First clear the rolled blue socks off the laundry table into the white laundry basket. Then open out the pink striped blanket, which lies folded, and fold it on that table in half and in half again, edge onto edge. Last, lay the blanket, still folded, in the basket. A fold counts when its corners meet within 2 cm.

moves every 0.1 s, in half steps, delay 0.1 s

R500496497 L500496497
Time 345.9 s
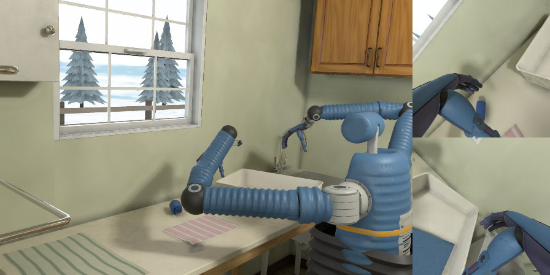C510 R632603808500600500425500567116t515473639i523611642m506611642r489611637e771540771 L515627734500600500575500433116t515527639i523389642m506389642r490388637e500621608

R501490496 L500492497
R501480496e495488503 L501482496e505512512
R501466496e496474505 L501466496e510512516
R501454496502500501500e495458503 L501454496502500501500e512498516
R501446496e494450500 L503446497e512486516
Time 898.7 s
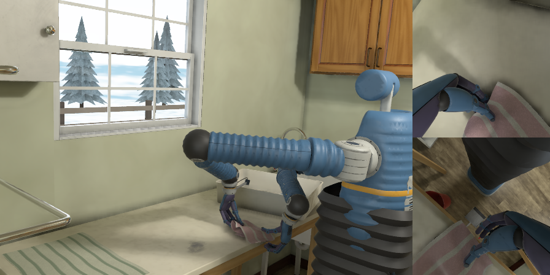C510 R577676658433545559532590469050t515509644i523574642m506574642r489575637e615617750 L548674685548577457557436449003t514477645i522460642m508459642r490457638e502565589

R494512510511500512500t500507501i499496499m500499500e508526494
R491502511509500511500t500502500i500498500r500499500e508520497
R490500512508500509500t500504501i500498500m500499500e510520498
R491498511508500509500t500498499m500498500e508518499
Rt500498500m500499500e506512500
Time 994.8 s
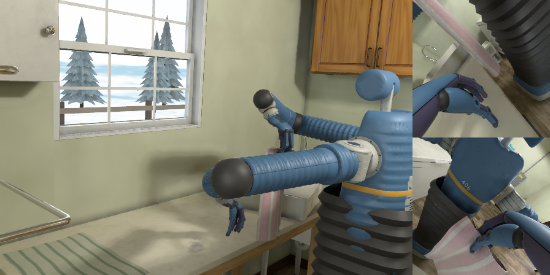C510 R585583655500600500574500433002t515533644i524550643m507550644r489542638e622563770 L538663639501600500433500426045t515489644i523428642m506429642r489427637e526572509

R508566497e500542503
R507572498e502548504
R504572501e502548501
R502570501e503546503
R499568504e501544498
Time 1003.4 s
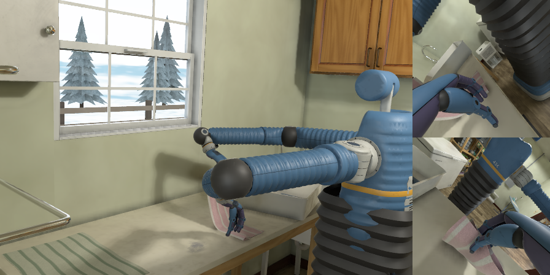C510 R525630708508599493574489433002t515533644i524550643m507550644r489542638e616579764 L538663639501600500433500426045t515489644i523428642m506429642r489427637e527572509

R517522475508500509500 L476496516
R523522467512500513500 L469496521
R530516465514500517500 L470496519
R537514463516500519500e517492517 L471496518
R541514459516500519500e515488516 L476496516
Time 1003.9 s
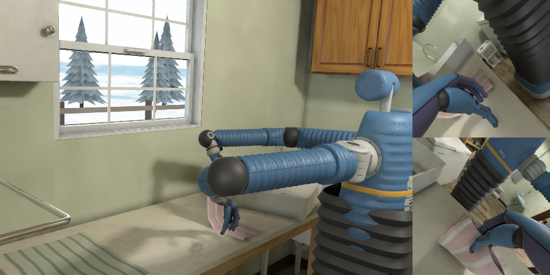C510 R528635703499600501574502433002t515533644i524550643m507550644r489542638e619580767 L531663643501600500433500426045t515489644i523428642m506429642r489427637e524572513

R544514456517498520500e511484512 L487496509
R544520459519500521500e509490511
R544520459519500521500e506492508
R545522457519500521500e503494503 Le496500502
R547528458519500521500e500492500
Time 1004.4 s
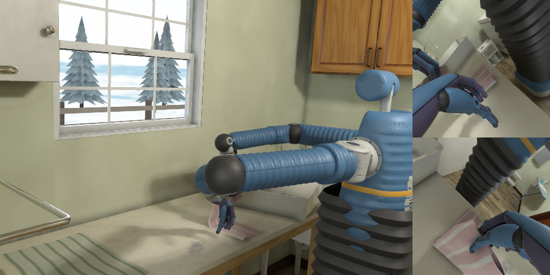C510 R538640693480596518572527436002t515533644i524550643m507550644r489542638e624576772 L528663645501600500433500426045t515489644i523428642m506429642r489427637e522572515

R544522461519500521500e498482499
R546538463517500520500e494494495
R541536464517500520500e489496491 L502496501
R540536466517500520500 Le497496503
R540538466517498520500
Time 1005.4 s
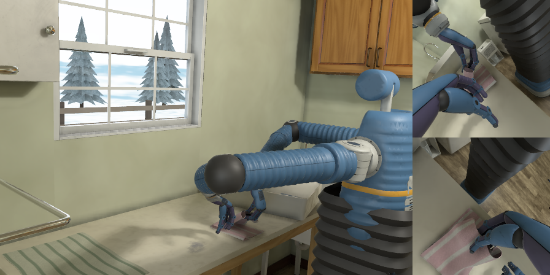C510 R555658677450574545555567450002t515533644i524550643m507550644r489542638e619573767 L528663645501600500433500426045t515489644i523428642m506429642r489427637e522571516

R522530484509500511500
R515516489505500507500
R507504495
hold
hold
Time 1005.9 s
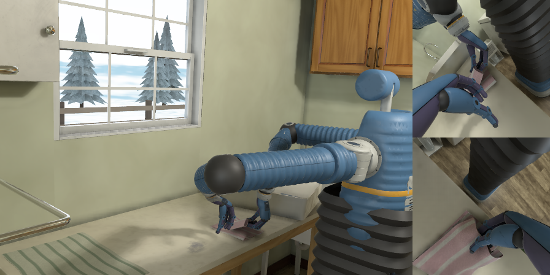C510 R558665673445567549550574455002t515533644i524550643m507549644r489542638e616575764 L528663645501600500433500426045t515489644i523428642m506429642r489427637e522571516

hold
hold
hold
hold
hold
R506498502507500495500
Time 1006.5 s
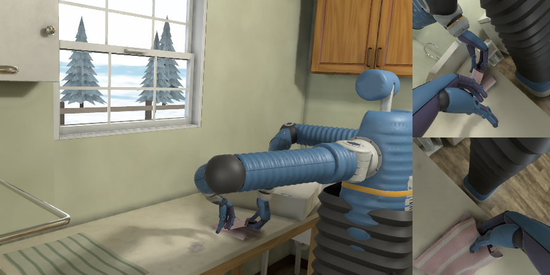C510 R558665674445567549550574455002t515533644i524550643m507549644r489542638e616575764 L528663645501600500433500426045t515489644i523428642m506429642r489427637e522571516

R509500502512500489500
R510502504514500483500
R511502502517500480500
R511502502517502480500e477524469
R509504502516502482500e483548474
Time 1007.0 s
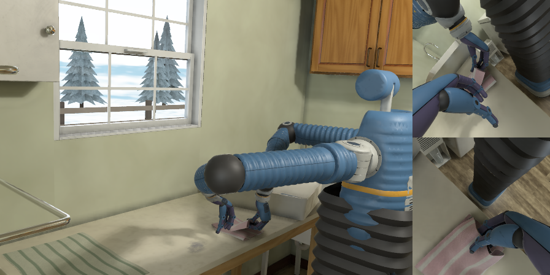C510 R560666675452568556558572462002t515533644i524550643m507549644r489542638e612573758 L528663645501600500433500426045t515489644i523428642m506429642r489427637e522571516

R509506502512500486500e490552484
R509506502507500492500e495544488
R508510499501502496500e501544496
R507512498e504544498
Re503534497
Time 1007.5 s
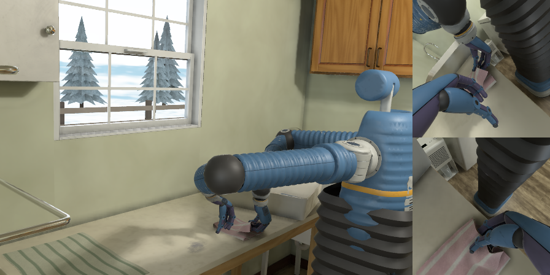C510 R562668675460568562566568467002t515533644i524550643m507549644r489542638e610584756 L528663645500600500433500426045t515489644i523428642m506429642r489427637e522571516

R503500500
hold
hold
hold
hold
R503502500492500506500
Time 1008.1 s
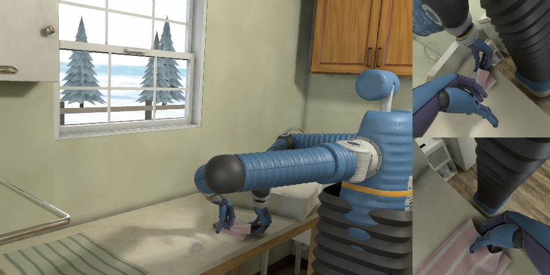C510 R563670675461568562566568467002t515533644i524550643m507549644r489542638e611588756 L528663645501600500433500426045t515489644i523428642m506429642r489427637e522571516

R501506498485500514500
R500508497479500519500
R500506494476500522500 L504496501
R500504494479500519500
R501500496485498514500
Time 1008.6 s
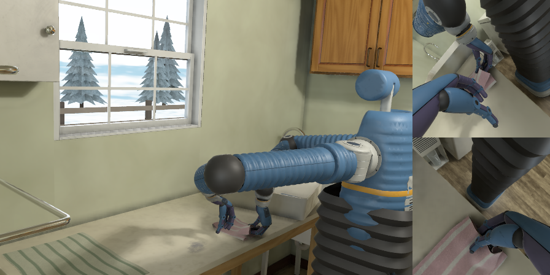C510 R562672674453571553557570457002t515533644i524550643m507550644r489542638e617592763 L528663645501600500433500426045t515489644i523428642m506429642r489427637e522571516

R500498497492498509500
R501498498
hold
hold
L503496500
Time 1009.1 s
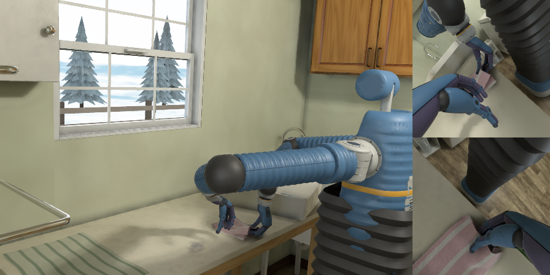C510 R561672673447571547553571453002t515533644i524550643m507550644r489542638e621595766 L528663645501600500433500426045t515489644i523428642m506429642r489427637e522571516

L500494513t500504500i500496501m500496500r500497500
L495492536t500507499i500493500m500492500r500493500
L493492554t500510499i500490500m500490500r500490500
L493492563500500503500t500511498i500489500m500489500r500489500
L499494562t500511498i500489500m500489500r500489500e469490560
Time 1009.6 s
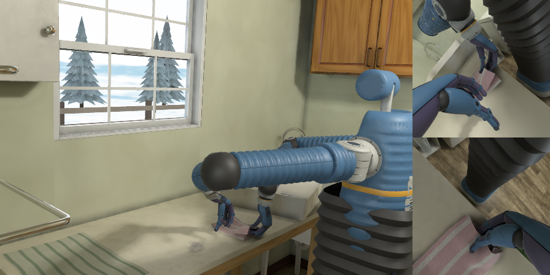C510 R561672673447571547553571453002t515533644i524550643m507550644r489542638e621595766 L527663651501600500433500426059t515495644i523422642m506422642r489421637e518570522

L511496557502500501500t500511498i500489500m500489500r500489500e472490560
L522498551t500510502i500489500m500489500r500489500
L530500545t500511500i500490500m500490500r500490500
L534502540t500506500
L534502540t500507497
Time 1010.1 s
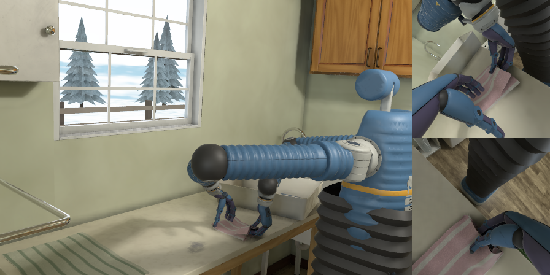C510 R561672673447571547553571453002t515533644i524550643m507550644r489542638e621594766 L529663665500600500433500425092t515511644i523404642m506404642r489403637e511568536

L534504540e483498547
L534504540e484496549
L537502540t500500499e485498545
L537500540e486502546
Re495498496 L534504537501500498500e486502546
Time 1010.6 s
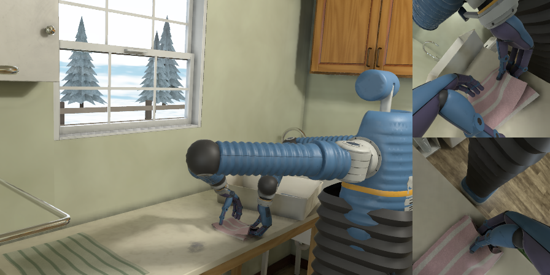C510 R561672673447571547553571453002t515533644i524550643m507550644r489542638e621595766 L537665676500600500433500425101t515517641i523401642m506401642r489400637e507567549

L532508536e488502545
L526512528
L517524517
L509534505
L504530501
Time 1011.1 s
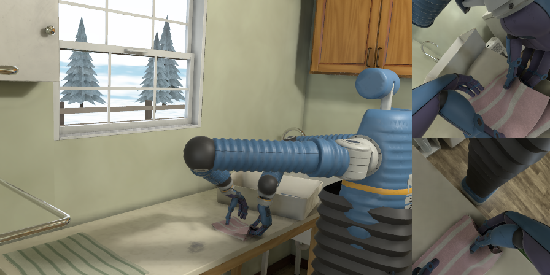C510 R561672673447571547553571453002t515533644i524550643m507549644r489542638e620593766 L544669684500600500433500425100t515516641i523401642m506401642r489400637e504567560

L503524500
L503518500
L504512501
hold
hold
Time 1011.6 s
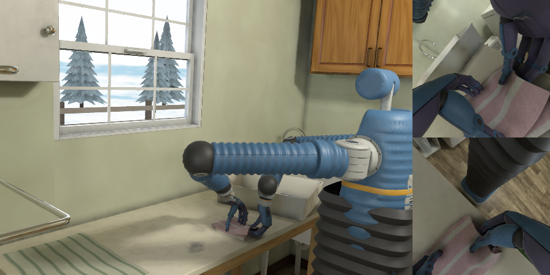C510 R561672673447571547553571453002t515533644i524550643m507549644r489542638e621593766 L544675685501600501433501425099t515516641i523402642m506402642r489400637e504571561

hold
Li500499500m500499500
R502496501t500508499i498496497m499497497r500503500
R502494504t500497501i499505499m500506499r500513500 Lm501498500
R500494506t500486501i500514499m500513498r500518500
R499492504t500482501i500515500m500514499r500522501 Li500498500
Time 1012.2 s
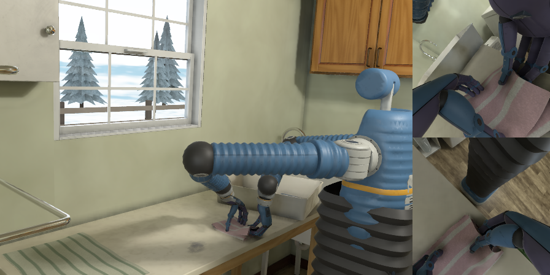C510 R561672673447571547553571453003t515533644i523551643m506551643r489546638e621593766 L544675685501600501433501425099t515516641i523402642m506402642r489400637e504571561

R499492502i500512500m500515500r500513500
R502494501m500513501r500508499
R502494501m500512501
R502494501m499511502 Lm500499501
R500494503m499510502
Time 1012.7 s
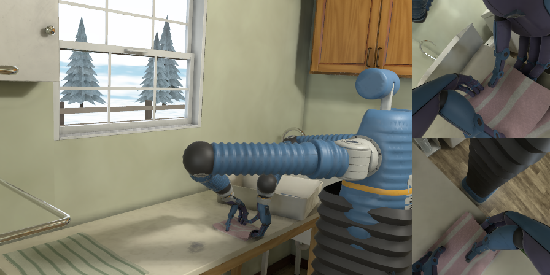C510 R560671674447571547553571453035t515516645i523567642m506564640r489567637e621592767 L544675685501600501433501425100t515516641i523401642m506401642r489400637e504571561

R500494503m499509502
R500494500500500500500m500508502
R501494498m500506502 Lm499499501
R511496491
R520496483m500503502
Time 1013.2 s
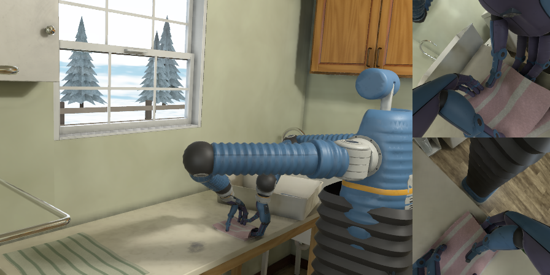C510 R559670675448571547553570453038t515516645i523567642m506571642r489568637e621592767 L544675685501600501433501425100t515516641i523401642m506401642r489400637e504571561

R527498478m500502501 Li500500499
R527498478m500499501 Lm500498500
R527496478m500495499
R528492480m500495499 Li500500501
R530484478m500496499
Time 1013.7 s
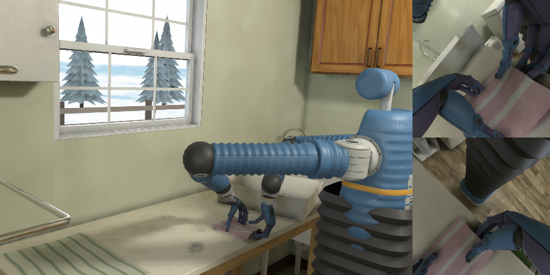C510 R565670669447571547553571453039t515516645i523567642m506571643r489568637e619593765 L544675685501600501433501426100t515516641i523401641m506401642r489400637e504571561

R532474475
R537470476
R540470484 Li500501500
R541474496
R536478505
